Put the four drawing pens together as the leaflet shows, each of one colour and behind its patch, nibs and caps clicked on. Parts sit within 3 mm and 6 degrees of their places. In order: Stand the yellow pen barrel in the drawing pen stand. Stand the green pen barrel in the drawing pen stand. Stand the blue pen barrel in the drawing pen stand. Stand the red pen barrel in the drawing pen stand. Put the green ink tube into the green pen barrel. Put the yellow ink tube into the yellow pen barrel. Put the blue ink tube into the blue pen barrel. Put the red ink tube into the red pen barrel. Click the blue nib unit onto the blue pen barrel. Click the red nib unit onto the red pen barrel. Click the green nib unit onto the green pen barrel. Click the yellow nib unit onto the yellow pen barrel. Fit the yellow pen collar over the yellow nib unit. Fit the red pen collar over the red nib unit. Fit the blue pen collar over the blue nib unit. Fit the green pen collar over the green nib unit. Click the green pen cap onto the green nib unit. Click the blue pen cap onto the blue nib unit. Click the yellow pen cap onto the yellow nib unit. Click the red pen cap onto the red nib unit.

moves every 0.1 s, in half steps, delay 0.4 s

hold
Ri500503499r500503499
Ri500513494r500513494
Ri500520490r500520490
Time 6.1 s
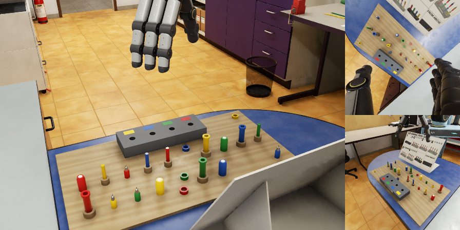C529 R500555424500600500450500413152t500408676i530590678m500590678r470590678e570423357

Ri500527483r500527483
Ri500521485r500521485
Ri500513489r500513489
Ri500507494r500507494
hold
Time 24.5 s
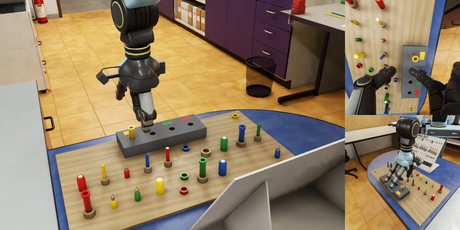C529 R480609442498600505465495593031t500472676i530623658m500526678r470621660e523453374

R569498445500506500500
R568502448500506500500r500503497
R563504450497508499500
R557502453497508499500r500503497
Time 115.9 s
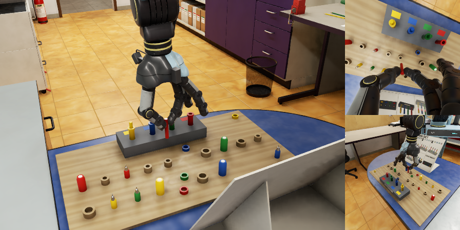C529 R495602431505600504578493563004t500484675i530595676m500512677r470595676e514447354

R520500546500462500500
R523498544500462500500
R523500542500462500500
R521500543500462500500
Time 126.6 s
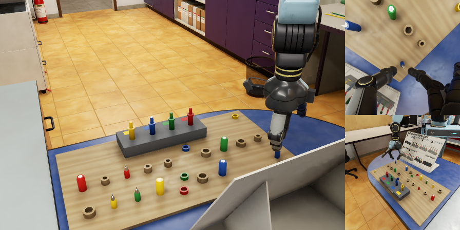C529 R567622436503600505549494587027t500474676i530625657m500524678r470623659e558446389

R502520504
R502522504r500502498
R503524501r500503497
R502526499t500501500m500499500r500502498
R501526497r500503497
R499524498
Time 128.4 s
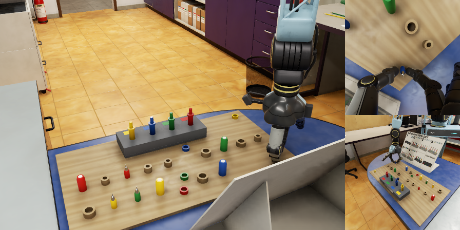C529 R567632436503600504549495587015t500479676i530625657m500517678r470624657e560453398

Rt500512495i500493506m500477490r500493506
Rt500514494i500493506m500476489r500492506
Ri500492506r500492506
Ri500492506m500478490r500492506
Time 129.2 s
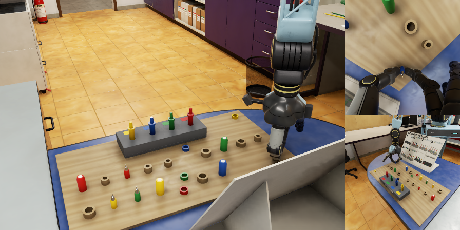C529 R568632436503600505549495587008t500483675i530617664m500514678r470616664e560453398

R498478501i500492505r500492504
R497460499i500492504r500491504
R497444499
R500428500
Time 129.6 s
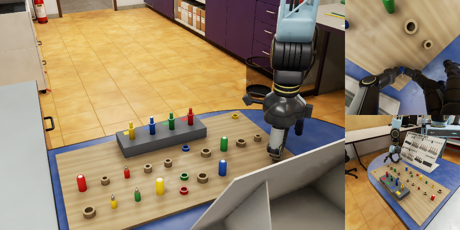C529 R568632436503600505549495587007t500483675i530607670m500514678r470606670e559453398

R501414502i500497501
R502408504500492500500
R494412505500480500500
R467432509499474498500
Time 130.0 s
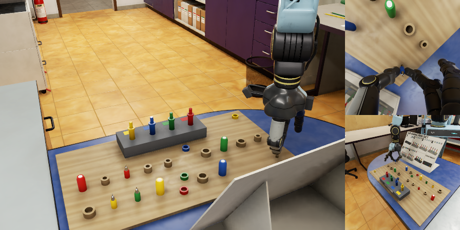C529 R567625436503600505549494587007t500483675i530597675m500514678r470596675e558448392

R439454516499474498500
R415478521497474499500
R410490521498474501500
R408498520500474500500
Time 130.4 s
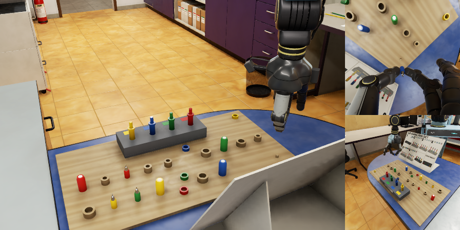C529 R567608437502600506544494590007t500483675i530594676m500514678r470595676e558437378

R407500518500476500500
R408502520500476500500
R409502523501474502500
R410502525501474502500
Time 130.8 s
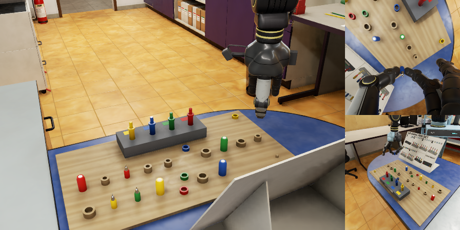C529 R552601440502600505527494596007t500483675i530594676m500514678r470595676e553435373

R410500525501474502500
R411498523500474500500
R410498521500474500500
R408500522501476502500
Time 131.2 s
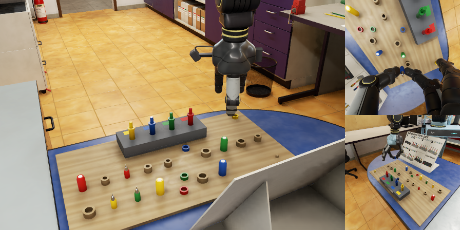C529 R533601445501600506509494599007t500483675i530594676m500514678r470595676e545439373

R408502522501476502500
R408504520501474502500
R410504521501474502500
R414504519500474500500
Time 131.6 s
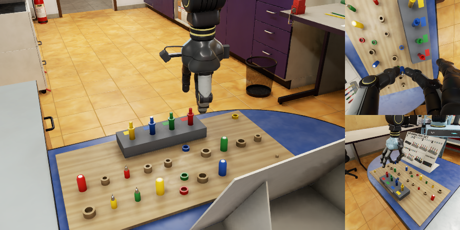C529 R515601449500600505491495599007t500483675i530594676m500513678r470595676e538443375

R422504517500476500500
R439512511
R463522507501494502500
R484524503
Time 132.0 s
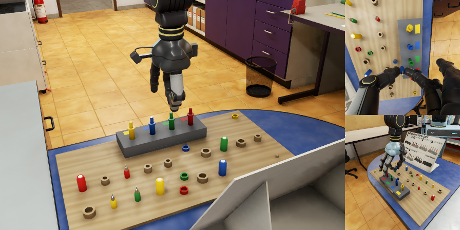C529 R496602454499600505473494596007t500483675i530594676m500513678r470595676e532449377

R496520502
R501510502
hold
hold
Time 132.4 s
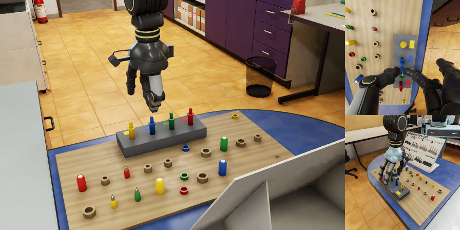C529 R483604456498600505462495592007t500483675i530594676m500513678r470595676e526455380

hold
hold
hold
hold
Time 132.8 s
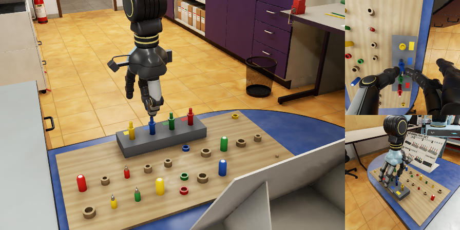C529 R483607456498600505462494592007t500483675i530594676m500513678r470595676e525457381

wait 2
R502502499
R504504500503500501500
R506508499
R504508500
R500508500
R498508501
R499506498
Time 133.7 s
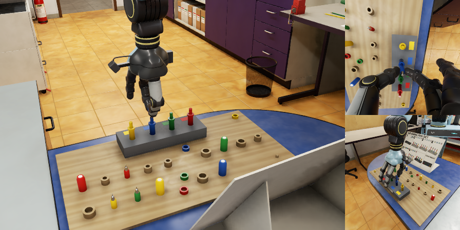C529 R483607457497600506462494592007t500483675i530594676m500513678r470595676e526457381

R500504500
R500504500
R500506500
R502508499
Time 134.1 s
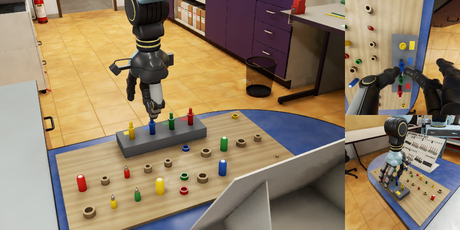C529 R484609457497600506462493592007t500483675i530594676m500513678r470595676e525457382

R502508499
R500500500
hold
hold
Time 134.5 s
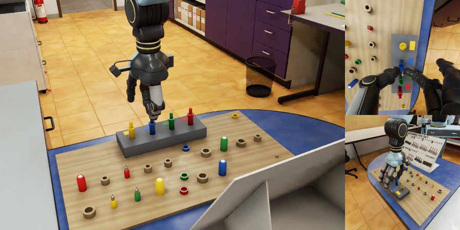C529 R483610457497600506462493592007t500483675i530594676m500513678r470595676e525458382

hold
hold
hold
hold
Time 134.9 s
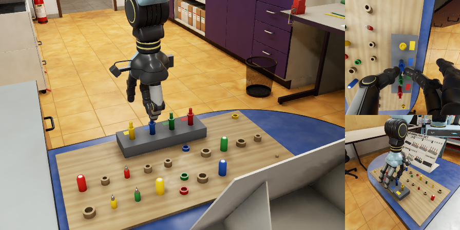C529 R484610456497600506462493592007t500483675i530594676m500513677r470595676e525458382

hold
R500502500
R500504500
R500506500
R500506500
R501504502
R501504502
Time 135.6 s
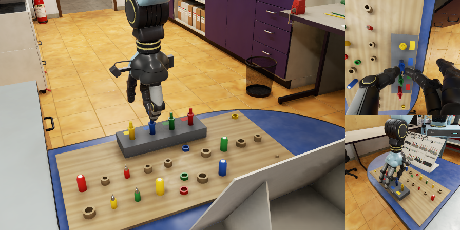C529 R484610457497600506462493592007t500483675i530594676m500513677r470595676e525458382

R500504500
R499506498
R500506500
R500504500
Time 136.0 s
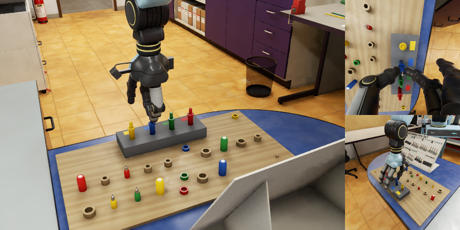C529 R484612457497600506462493592007t500483675i530594676m500513677r470595676e525459383

R500504500
R499504498
R499506498
R500506500
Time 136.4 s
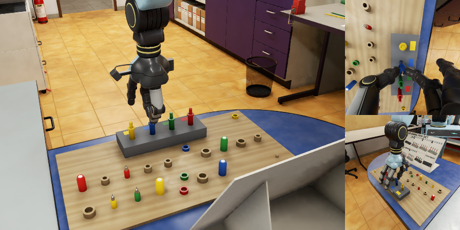C529 R484613457497600506462493592007t500483675i530594676m500513677r470595676e524459383

hold
R500504500
R500504500
hold
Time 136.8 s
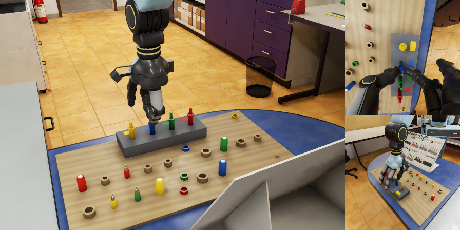C529 R483614457497600506462493592007t500483675i530594676m500513677r470595676e524460383

hold
hold
hold
R502504499
hold
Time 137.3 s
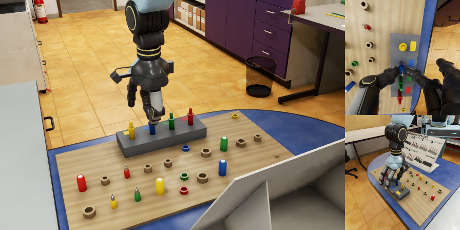C529 R483614457497600506462493592007t500483675i530594676m500513677r470595676e524460384

R500506500
hold
R499506498
hold
R500508500
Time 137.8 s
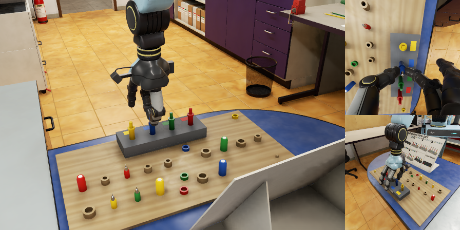C529 R484615457497600506462493592007t500483675i530594676m500513677r470595676e524460384

hold
R500508500
hold
R502510499
hold
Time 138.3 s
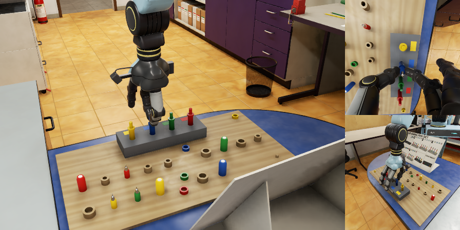C529 R483615457497600506462493592007t500483675i530594676m500513677r470595676e524461384

hold
R499510498
R499508498
R499504498
R500502500
R500502500
R502502499
hold
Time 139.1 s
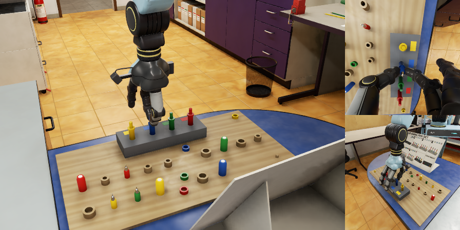C529 R483615457497600506462493592007t500483675i530594676m500514677r470595676e524461384

hold
R500502500
hold
R500500500
hold
R500498500
R500496500
R500494500
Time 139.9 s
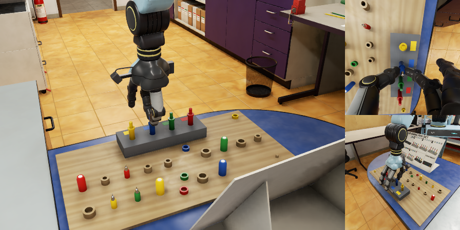C529 R484615457497600506462493592007t500483675i530594676m500513677r470595676e524461384

hold
hold
hold
hold
hold
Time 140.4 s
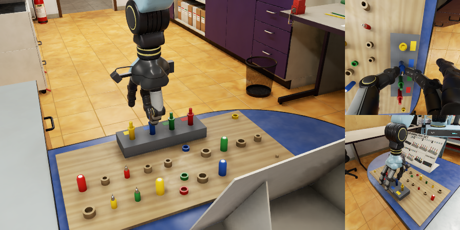C529 R484614457497600506462493592007t500483675i530594676m500513678r470595676e524460384

hold
hold
hold
R500502500
R500504500
R500506500
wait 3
Rt500510496m500484493
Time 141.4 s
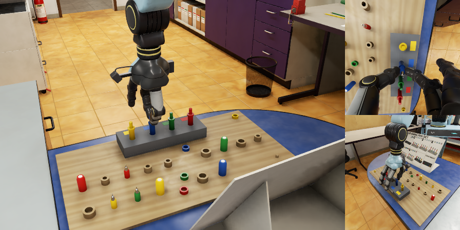C529 R484614457497600506462493592007t500483675i530594676m500513678r470595676e524460384

Rt500503499m500494498
Rt500499500m500501500
hold
Rt500499500
Rt500499500m500500499
Rt500497500i500502499m500503500r500502499
Rt500492500i500511494m500508500r500511495
Rt500492500i500517491m500508500r500516491
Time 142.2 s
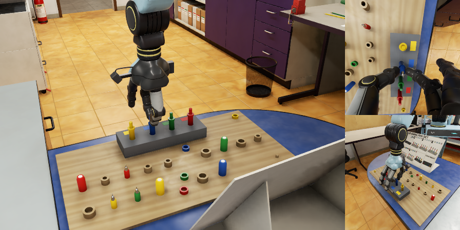C529 R484615457497600506462493592010t500482675i530594676m500515678r470595676e524461384

Rt500495500i500517490m500505500r500516490
Rt500499500i500515490r500515490
Rt500501501i500513491r500511493
Ri500510493r500508494
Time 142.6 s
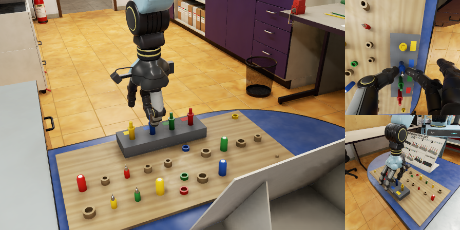C529 R484615457497600506462493592017t500478675i530597675m500519678r470598674e524461384

Ri500506495r500506495
hold
hold
R500490500
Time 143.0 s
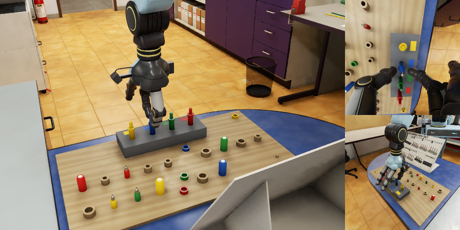C529 R484615457497600506462493592026t500474675i530616664m500523678r470616663e524461384

R500478500
R499460498
R497450495
R490446478
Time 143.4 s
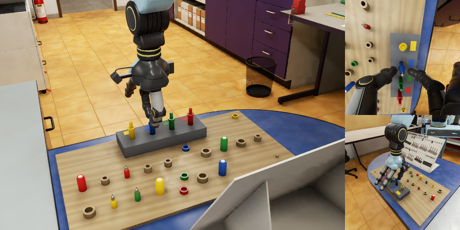C529 R484615457497600506462493592026t500475676i530624657m500523678r470624657e524461384

R481454456
R473470433500490500500
R470488419500480500500t500499500
R468502415499474498500
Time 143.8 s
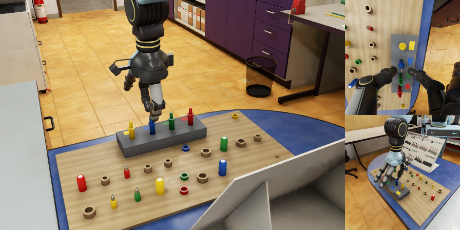C529 R483608456497600506462493592025t500475676i530624657m500523678r470624657e526457381

R464504415499474498500
R466502414497472499500
R469500417498474501500
R474520428500474500500
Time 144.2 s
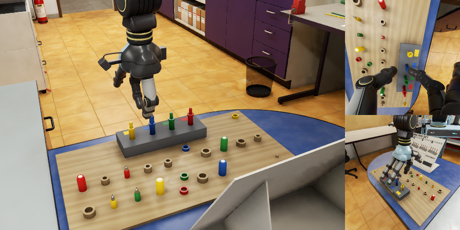C529 R479601447497600507458493591025t500475676i530624657m500523678r470624657e526450373

R477548442499474498500
R486570467499472498500
R494572487498474501500
R500564500498474501500
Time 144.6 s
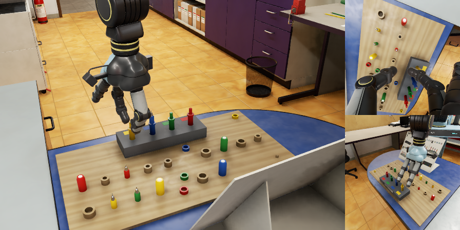C529 R472602429496600505442493581026t500474676i530624657m500523678r470624657e525446366

R499552503498474501500
R502536504500474500500
R501522502500476500500
R501510502500484500500
